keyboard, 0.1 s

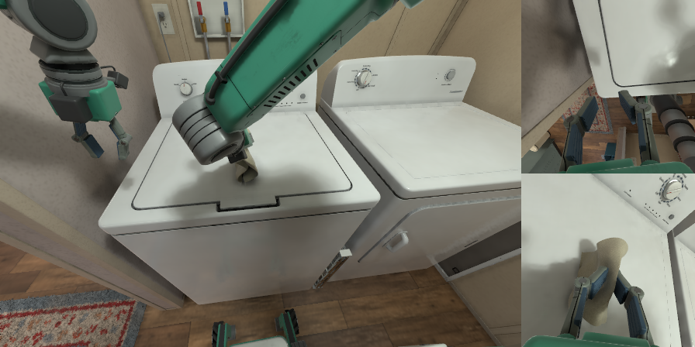R -48 265 386, 11 63 77, 92 -35 15, 4. L -305 216 285, -21 98 -3, 97 21 14, 34. Base. Head -8 44. Camera 1299, 0 70 72, 100 0 0

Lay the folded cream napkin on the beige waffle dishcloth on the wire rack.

R> d11 f7 w2 j2 x4
